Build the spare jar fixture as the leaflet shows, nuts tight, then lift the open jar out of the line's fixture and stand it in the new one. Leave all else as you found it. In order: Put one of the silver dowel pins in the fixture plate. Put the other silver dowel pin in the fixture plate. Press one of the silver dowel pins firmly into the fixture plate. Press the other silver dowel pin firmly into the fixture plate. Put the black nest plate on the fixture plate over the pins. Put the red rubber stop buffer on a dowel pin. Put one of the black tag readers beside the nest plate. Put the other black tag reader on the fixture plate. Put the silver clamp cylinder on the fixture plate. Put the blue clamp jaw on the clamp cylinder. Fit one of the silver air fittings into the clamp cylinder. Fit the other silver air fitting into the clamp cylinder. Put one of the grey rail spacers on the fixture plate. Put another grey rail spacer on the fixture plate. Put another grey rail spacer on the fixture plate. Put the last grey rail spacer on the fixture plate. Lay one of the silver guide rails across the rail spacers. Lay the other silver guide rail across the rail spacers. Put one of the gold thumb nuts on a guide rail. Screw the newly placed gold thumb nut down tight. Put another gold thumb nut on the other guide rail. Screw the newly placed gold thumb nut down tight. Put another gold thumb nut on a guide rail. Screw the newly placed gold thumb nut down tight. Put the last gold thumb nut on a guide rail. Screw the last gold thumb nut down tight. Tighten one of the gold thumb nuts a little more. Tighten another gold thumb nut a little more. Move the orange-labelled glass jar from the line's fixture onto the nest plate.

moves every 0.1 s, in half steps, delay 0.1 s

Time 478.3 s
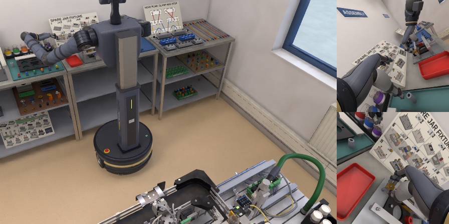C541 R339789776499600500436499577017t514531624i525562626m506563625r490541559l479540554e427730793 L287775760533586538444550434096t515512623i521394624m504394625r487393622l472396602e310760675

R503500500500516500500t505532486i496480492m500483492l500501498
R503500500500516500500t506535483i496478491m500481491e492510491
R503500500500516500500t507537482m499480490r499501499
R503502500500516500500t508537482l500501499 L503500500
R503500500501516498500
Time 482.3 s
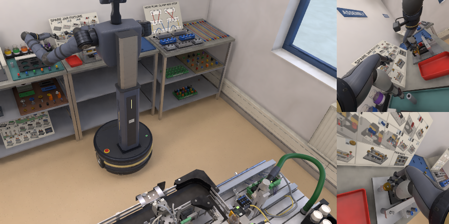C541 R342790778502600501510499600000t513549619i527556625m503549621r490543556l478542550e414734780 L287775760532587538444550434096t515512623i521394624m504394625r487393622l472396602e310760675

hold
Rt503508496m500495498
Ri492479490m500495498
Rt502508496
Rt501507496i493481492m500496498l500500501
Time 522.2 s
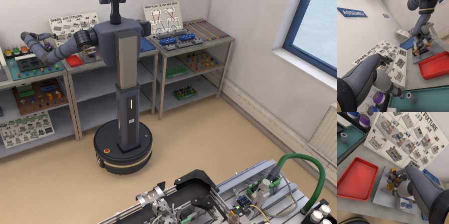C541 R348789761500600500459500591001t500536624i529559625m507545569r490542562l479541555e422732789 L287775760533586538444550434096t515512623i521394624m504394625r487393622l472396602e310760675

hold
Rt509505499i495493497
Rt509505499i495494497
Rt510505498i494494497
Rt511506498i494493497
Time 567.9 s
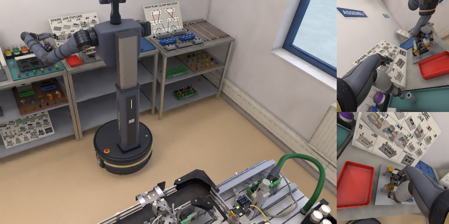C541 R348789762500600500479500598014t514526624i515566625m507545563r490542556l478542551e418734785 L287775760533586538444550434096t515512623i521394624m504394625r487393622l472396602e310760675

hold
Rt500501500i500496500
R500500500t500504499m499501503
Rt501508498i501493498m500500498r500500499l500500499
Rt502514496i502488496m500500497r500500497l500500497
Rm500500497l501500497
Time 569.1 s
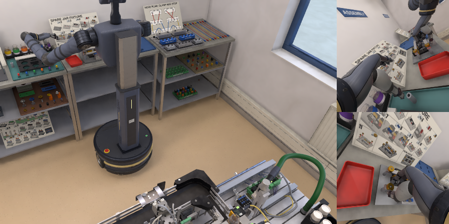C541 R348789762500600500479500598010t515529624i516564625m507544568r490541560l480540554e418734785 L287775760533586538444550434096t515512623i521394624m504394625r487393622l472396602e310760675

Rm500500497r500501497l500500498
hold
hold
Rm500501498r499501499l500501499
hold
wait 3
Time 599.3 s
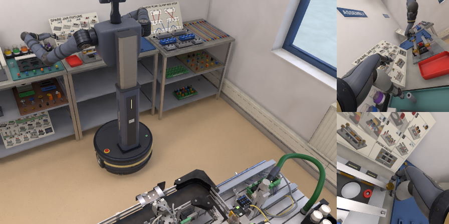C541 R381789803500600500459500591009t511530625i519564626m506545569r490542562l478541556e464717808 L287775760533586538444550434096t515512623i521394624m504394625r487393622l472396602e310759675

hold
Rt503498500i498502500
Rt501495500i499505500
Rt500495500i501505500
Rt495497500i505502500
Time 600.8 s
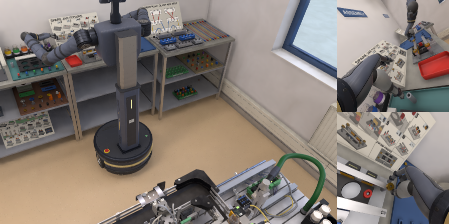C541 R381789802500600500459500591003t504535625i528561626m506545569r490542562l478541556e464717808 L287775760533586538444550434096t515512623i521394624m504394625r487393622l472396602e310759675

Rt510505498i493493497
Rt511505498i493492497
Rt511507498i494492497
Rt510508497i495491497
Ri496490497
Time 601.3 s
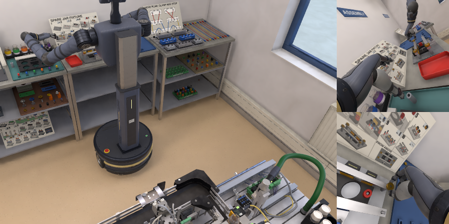C541 R381789803500600500459500591009t512530625i518564626m506545569r490542562l478541556e464717808 L287775760533586538444550434096t515512623i521394624m504394625r487393622l472396602e310759675

Rt504499500i497501500
Rt502496500i499504500
Rt501495500i500505500
Rt497496500i503503500
R500500500t491500500i509500500
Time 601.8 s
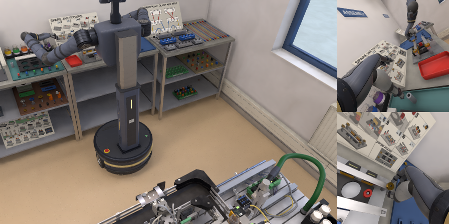C541 R381789802500600500459500591016t515525624i516568626m506545569r490542562l478541556e464717808 L287775760533586538444550434096t515512623i521394624m504394625r487393622l472396602e310759675

Rt485504500i513496500
Rt486507500i513493500
Rt492508500i507492500
Rt501510500i500491499
Rt508511499i495489497
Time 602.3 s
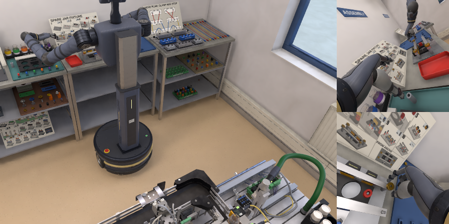C541 R381789802500600500459500591005t499533625i531561626m506545569r490542562l478541556e464717808 L287775760533586538444550434096t515512623i521394624m504394625r487393622l472396602e310759675

Rt509510499i494489497
Rt508505499i495492497
Rt508504499i494493497
Rt509504499i494493497
Rt509504499i493493497
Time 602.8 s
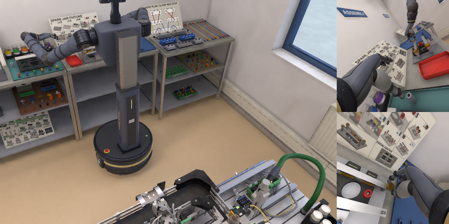C541 R381789802500600500459500591004t504534624i527561626m506545569r490542562l478541556e464717808 L287775760533586538444550434096t515512623i521394624m504394625r487393622l472396602e310759675

Rt510505498i493493497
Rt511506498i494492497
Rt510508497i494491497
Rt509509497
hold
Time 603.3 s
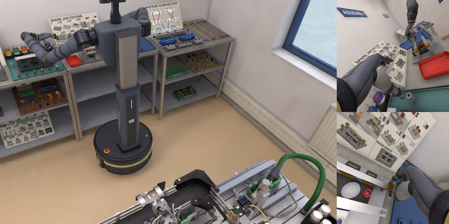C541 R381789803500600500459500591010t513530624i517564626m506545569r490542562l478541556e464717808 L287775760533586538444550434096t515512623i521394624m504394625r487393622l472396602e310759675

Rt502497500i498502500
Rt501495500i499505500
Rt499495500i501505500
Rt494498500i506502500
Rt488502500i512498500
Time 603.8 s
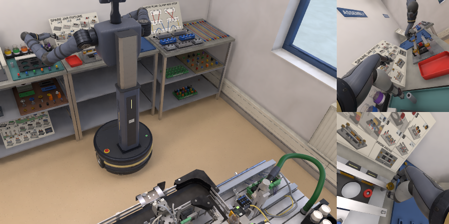C541 R381789802500600500459500591017t513525624i517569626m506545569r490542562l478541556e464717808 L287775760533586538444550434096t515512623i521394624m504394625r487393622l472396602e310759675

Rt485506500i514494500
Rt490508500i510492500
Rt498509500i503491499
Rt505511499i496490498
Rt508511499i494489497
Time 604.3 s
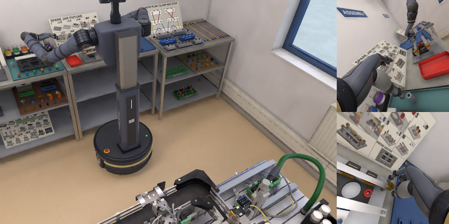C541 R381789802500600500459500591002t501535625i530560626m506545569r490542562l478541556e464717808 L287775760533586538444550434096t515512623i521394624m504394625r487393622l472396602e310759675

Rt508506500i494492498
Rt508504500
Rt508504499i494493497
Rt509504498i494493497
Rt509505498i493493497
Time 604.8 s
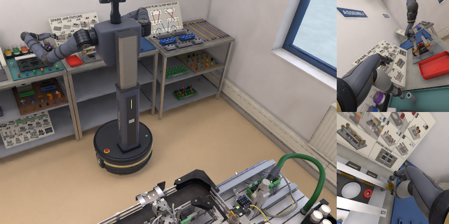C541 R381789802500600500459500591005t505533625i526562626m506545569r490542562l478541556e464717808 L287775760533586538444550434096t515512623i521394624m504394625r487393622l472396602e310759675

Rt510506498i493492497
Rt510507498i494492497
Rt509508497i495491497
Rt508509497
Rt503499500i498501500
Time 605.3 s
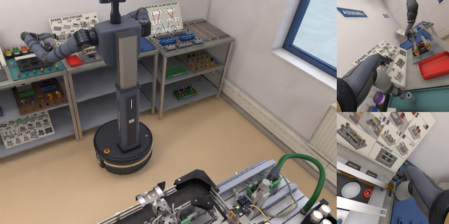C541 R381789802500600500459500591010t514529624i516564626m506545569r490542562l478541556e464717808 L287775760533586538444550434096t515512623i521394624m504394625r487393622l472396602e310759675

Rt501496500i499504500
Rt500495500i500505500
Rt496497500i504503500
Rt490500500i510499500
Rt485505500i514495500
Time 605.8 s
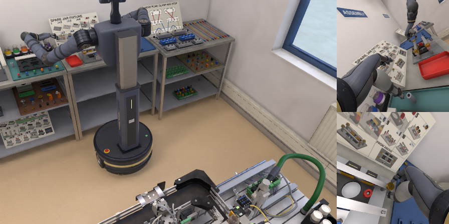C541 R381789802500600500459500591017t511525625i520569626m506545569r490542562l478541556e464717808 L287775760533586538444550434096t515512623i521394624m504394625r487393622l472396602e310759675

Rt486507500i512493500
Rt494509499i506492499
Rt503510499i499491498
Rt508511499i494489498
Rt509506500i494491498
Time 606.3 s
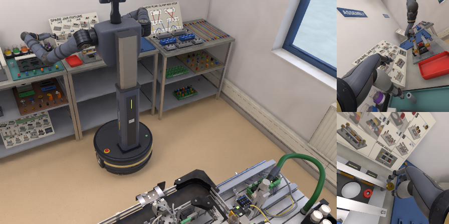C541 R381789802500600500459500591001t502536624i530560625m506545569r490542562l478541556e464717808 L287775760533586538444550434096t515512623i521394624m504394625r487393622l472396602e310759675

hold
Rt508504499i495493497
Rt509504499i494493497
Rt510505499i493493497
Rt510505498i493493497
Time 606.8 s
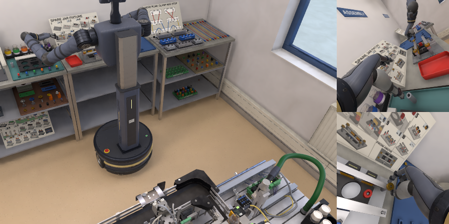C541 R381789802500600500459500591006t506533625i525562626m506545569r490542562l478541556e464717808 L287775760533586538444550434096t515512623i521394624m504394625r487393622l472396602e310759675

Rt510507498i493492497
Rt510508497i494491497
Rt509509497
Rt504499500i497500500
Rt502497500i499503500
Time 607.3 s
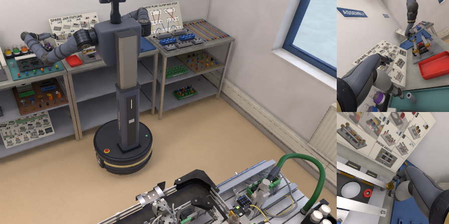C541 R381789802500600500459500591010t515529625i516565626m506545569r490542562l478541556e464717808 L287775760533586538444550434096t515512623i521394624m504394625r487393622l472396602e310759675

Rt501495500i500505500
Rt498496500i502503500
R500500500t492499500i507501500
Rt486503500i512496500
Rt486507500i514493500
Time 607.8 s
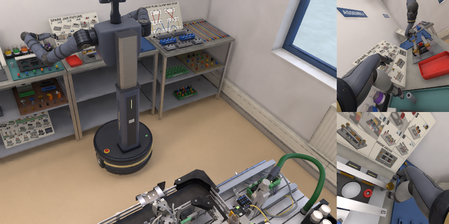C541 R381789802500600500459500591016t508525625i522568626m506545569r490542562l478541556e464717808 L287775760533586538444550434096t515512623i521394624m504394625r487393622l472396602e310759675

Rt491508499i509493499
Rt499509500i501492499
Rt506511499i495490498
Rt509511499i494489497
Rt508505500i495492498
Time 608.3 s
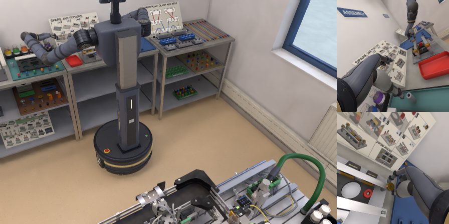C541 R381789802500600500459500591001t502536624i529560626m506545569r490542562l478541556e464717808 L287775760533586538444550434096t515512623i521394624m504394625r487393622l472396602e310759675

Rt508504499i495493497
Rt508504499i494493497
Rt509504499i494493497
Rt510505498i494492497
Rt511506498i494492497
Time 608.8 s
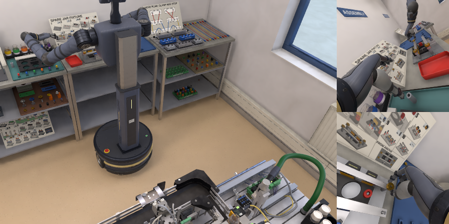C541 R381789802500600500459500591006t506532625i524563626m506545569r490542562l478541556e464717808 L287775760533586538444550434096t515512623i521394624m504394625r487393622l472396602e310759675

Rt511507497i494491497
Ri494491497
Rt507509497
Rt502498500i497502500
Rt501495500i499505500
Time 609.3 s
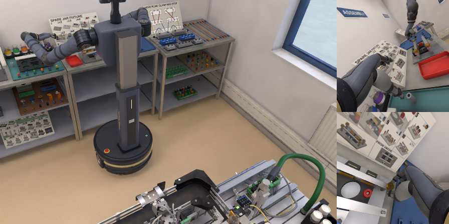C541 R381789802500600500459500591011t515529624i515564626m506545569r490542562l478541556e464717808 L287775760533586538444550434096t515512623i521394624m504394625r487393622l472396602e310759675

Rt500495500i501505500
Rt495497500i506503500
Rt488502500i511498500
Rt485506500i514494500
Rt488508500i511492500
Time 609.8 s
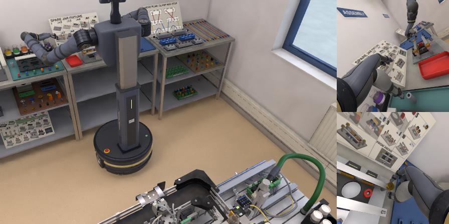C541 R381789802500600500459500591014t505527625i526567626m506545569r490542562l478541556e464717808 L287775760533586538444550434096t515512623i521394624m504394625r487393622l472396602e310759675

Rt496509500i504492499
Rt504510499i498491498
Rt508511499i494489497
Rt509506500i494491498
Ri495492498
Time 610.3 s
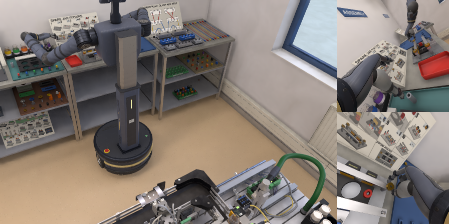C541 R381789802500600500459500591001t502536624i529560626m506545569r490542562l478541556e464717808 L287775760533586538444550434096t515512623i521394624m504394625r487393622l472396602e310759675

Rt508504499i494493497
Rt509505498i494493497
Rt509505498i493493497
Rt510506498i493492497
Rt510507498i494492497
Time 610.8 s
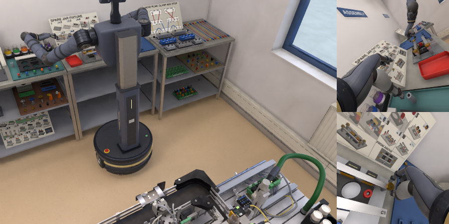C541 R381789802500600500459500591008t508532625i522563626m506545569r490542562l478541556e464717808 L287775760533586538444550434096t515512623i521394624m504394625r487393622l472396602e310759675

Rt510508497i495491497
Ri497490497
Rt504499500i497500500
Rt502496500i499503500
Rt501495500i500505500
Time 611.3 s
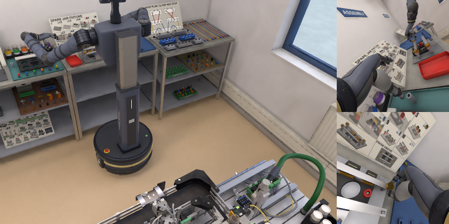C541 R381789802500600500459500591012t515528625i515566626m506545569r490542562l478541556e464717808 L287775760533586538444550434096t515512623i521394624m504394625r487393622l472396602e310759675

Rt497496500i503503500
Rt491500500i509500500
Rt485504500i513496500
Rt486508500i513493500
Rt492508499i507493499
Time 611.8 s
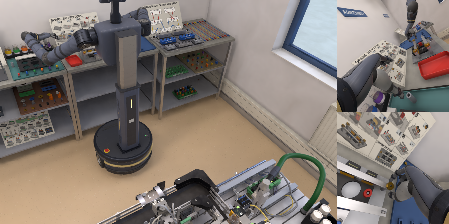C541 R381789802500600500459500591012t502528625i528565626m506545569r490542562l478541556e464717808 L287775760533586538444550434096t515512623i521394624m504394625r487393622l472396602e310759675

R500500500t501510500i500491499
Rt507511499i495490498
Rt509510499i494489497
Rt508505500i495492498
Ri495493497
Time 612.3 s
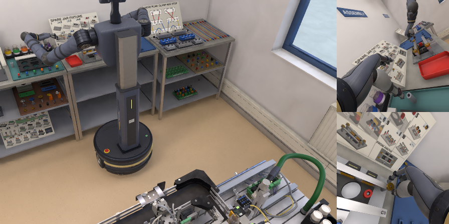C541 R381789802500600500459500591001t502536624i529560626m506545569r490542562l478541556e464717808 L287775760533586538444550434096t515512623i521394624m504394625r487393622l472396602e310759675

Rt509504499i494493497
Rt510504498i493493497
Rt511505498i493493497
Rt511506498i493492497
Rt510507498i494491497
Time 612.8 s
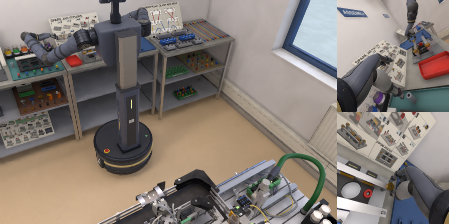C541 R381789802500600500459500591008t509531625i521564626m506545569r490542562l478541556e464717808 L287775760533586538444550434096t515512623i521394624m504394625r487393622l472396602e310759675

Rt509509497
Ri498490497
Rt502497500i498502500
Rt501495500i499505500
Rt499495500i501505500
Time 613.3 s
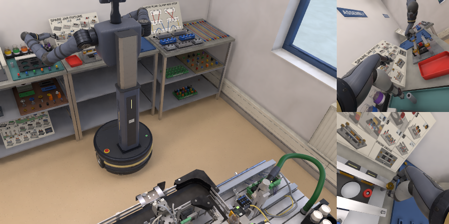C541 R381789802500600500459500591013t514527625i515566626m506545569r490542562l478541556e464717808 L287775760533586538444550434096t515512623i521394624m504394625r487393622l472396602e310759675

Rt494498500i507502500
Rt488502500i512498500
Rt485506500i514494500
Rt490508500i510492500
Rt498509499i503492499
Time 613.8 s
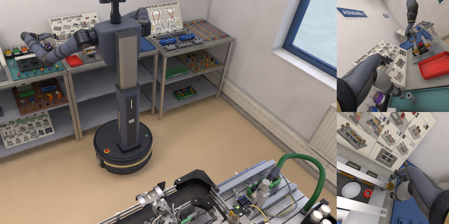C541 R381789802500600500459500591010t500529625i530564626m506545569r490542562l478541556e464717808 L287775760533586538444550434096t515512623i521394624m504394625r487393622l472396602e310759675

Rt505511499i496490498
Rt508511499i493489497
Rt508505500i494492498
hold
Rt509504499i495493497
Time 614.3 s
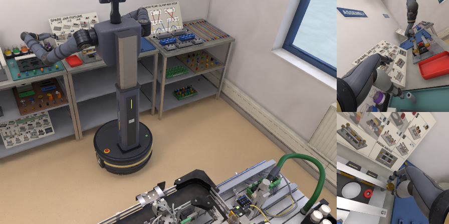C541 R381789802500600500459500591003t503535625i528561626m506545569r490542562l478541556e464717808 L287775760533586538444550434096t515512623i521394624m504394625r487393622l472396602e310759675

Rt509505499i494493497
Rt510505498i494493497
Rt510506498i493492497
Rt510507497i494491497
Rt509508497i494491497
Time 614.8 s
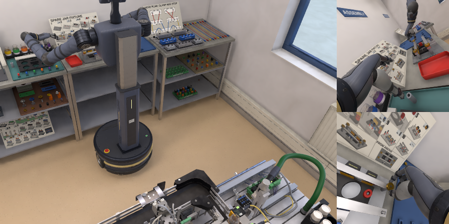C541 R381789802500600500459500591009t510530625i519564626m506545569r490542562l478541556e464717808 L287775760533586538444550434096t515512623i521394624m504394625r487393622l472396602e310759675

Rt508509497
Rt503499500i498501500
Rt501496500i499504500
Rt499495500i500505500
Rt496497500i504503500
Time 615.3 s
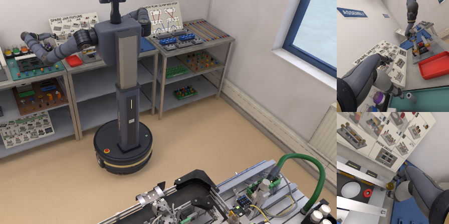C541 R381789802500600500459500591015t515526624i515567626m506545569r490542562l478541556e464717808 L287775760533586538444550434096t515512623i521394624m504394625r487393622l472396602e310759675

R500500500t490501500i510500500
Rt486505500i514495500
Rt487508500i513493500
Rt494508499i506492499
Rt502510499i498491498
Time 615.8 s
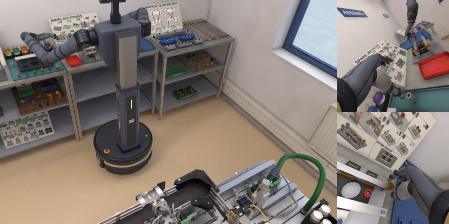C541 R381789802500600500459500591007t499531625i531562626m506545569r490542562l478541556e464717808 L287775760533586538444550434096t515512623i521394624m504394625r487393622l472396602e310759675

Rt508511499i494489497
Rt509507500i494491498
Ri495492498
Rt508504500i495493498
Rt508504499i494493497
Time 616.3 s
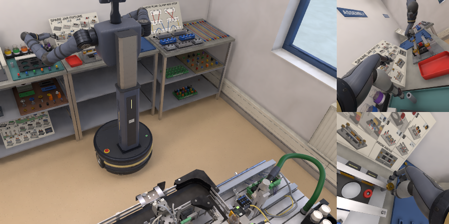C541 R381789802500600500459500591003t503535625i528561626m506545569r490542562l478541556e464717808 L287775760533586538444550434096t515512623i521394624m504394625r487393622l472396602e310759675

Rt510504498i494493497
Rt510505498i493492497
Rt511506498i494492497
Rt510508498i494491497
Rt509509497i496491497
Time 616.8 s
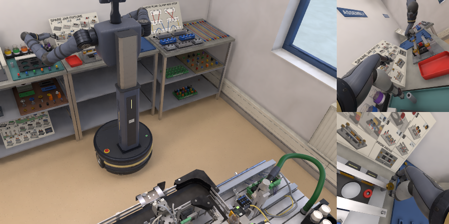C541 R381789802500600500459500591010t512530625i519564626m506545569r490542562l478541556e464717808 L287775760533586538444550434096t515512623i521394624m504394625r487393622l472396602e310759675

Rt504499500i497500500
Rt502497500i499503500
Rt500495500i499505500
Rt498496500i502504500
Rt492499500i507501500
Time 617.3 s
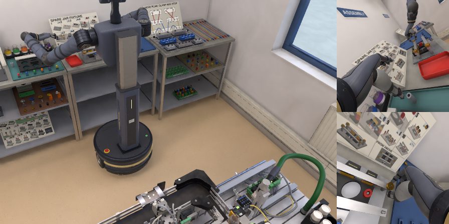C541 R381789802500600500459500591017t515525625i516568626m506545569r490542562l478541556e464717808 L287775760533586538444550434096t515512623i521394624m504394625r487393622l472396602e310759675

Rt487504500i513496500
Rt486507500i514493500
Rt491508499i509492499
Rt499509499i501492499
Rt506511499i495490498
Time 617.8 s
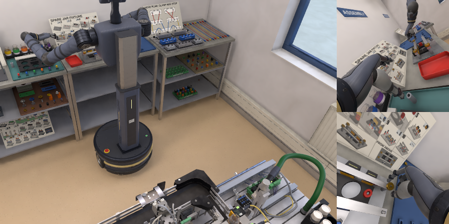C541 R381789802500600500459500591005t499533624i531561625m506545569r490542562l478541556e464717808 L287775760533586538444550434096t515512623i521394624m504394625r487393622l472396602e310759675

Rt508510499i493489497
Rt508505500i495492498
Rt508504500i495493498
Rt509504499i495493497
Rt509504499i493493497
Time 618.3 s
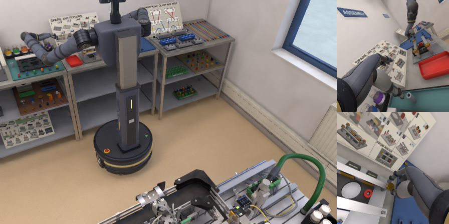C541 R381789802500600500459500591003t504535625i527561626m506545569r490542562l478541556e464717808 L287775760533586538444550434096t515512623i521394624m504394625r487393622l472396602e310759675

Rt510505498i493492497
Rt510506498i493492497
Rt510507497i494491497
Rt509509497
Rt508510497i498490497
